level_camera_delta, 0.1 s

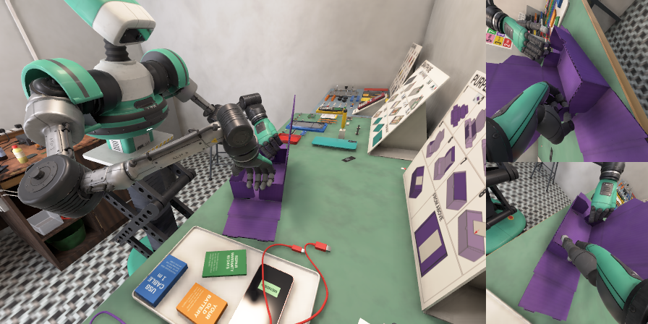R -12 341 433, -2 98 -19, 30 19 94, 0, tips 64 95 80, 23 79 105, 5 84 111, -14 77 106, -32 68 91. L 85 367 669, 51 86 -6, 12 0 99, 0, tips 18 -36 106, 19 -52 108, 7 -45 62, -10 -43 56, -22 -42 51. Base. Camera 395, -4 49 87, 100 8 0

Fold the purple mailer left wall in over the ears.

R497517497495500505500t499501500i504502501m500501499r497502501l500500500 L502497501500502501504t500505500i499494500m500500500r500500501l501500500 B500500500
